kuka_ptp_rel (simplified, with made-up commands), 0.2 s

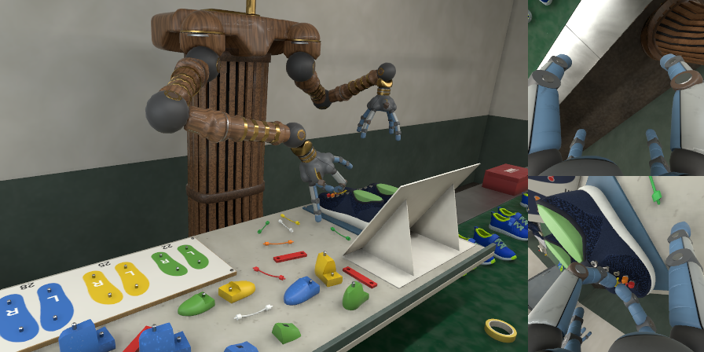R joints 46 78 -114 130 54 -39 -92, 498 59 103, 14 65 -75, -97 -4 -22, 4, tips 0 -12 164, 126 0 173, 0 12 164, -116 0 177. L joints -56 -66 102 135 80 -115 97, 267 605 220, 0 0 -100, 0 -100 0, 195, tips 0 110 179, 110 0 179, 0 -110 179, -110 0 179. Torso joints 492. Base. Camera 1336 -947 557, -74 60 -31, 62 79 4

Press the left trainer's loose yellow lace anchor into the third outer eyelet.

R: PTP_REL {A1 1.23, A2 -1.49, A3 -0.91, A4 0.13, A5 -4.26, A6 1.77, A7 -1.27}
R: GRIP(0.0)
L: PTP_REL {A1 -0.03, A2 0.01, A3 -0.05, A4 -0.10, A5 -0.06, A6 0.03, A7 -0.07}
